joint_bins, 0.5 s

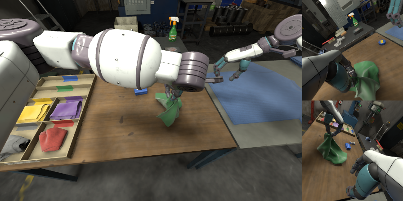R joints 95 80 -67 103 112 -65 -43, 639 -438 1033, 0 0 -100, 50 86 0, 44, tips 21 26 153, 30 90 154, 6 90 154. L joints 116 15 -95 123 54 -99 112, 551 -144 1004, 0 -1 -100, -100 -8 0, 1, tips 18 -48 152, 31 -68 154, 6 -71 154. Torso joints 456. Base. Head -6 50. Camera 204 -7 1409, 63 -6 -77, -10 -100 0

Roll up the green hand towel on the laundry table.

127 128 127 128 128 129 128 95 128 128 128 128 128 128 128 128 128 141 103 116 104 159 113 185 0 128 127 128 128 128 128 128 128 128 129 128 128 128 128 128
